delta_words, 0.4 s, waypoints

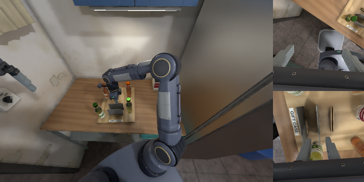R -146 550 402, 0 100 -1, -3 1 100, 32. L -425 233 198, 0 100 0, 91 0 42, 110. Base. Head -25 48. Camera 707, 0 74 67, 100 0 0

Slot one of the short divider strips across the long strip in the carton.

R right 3 down 69 away 1 tipaway 0 L right 0 tipaway 0 B500500500
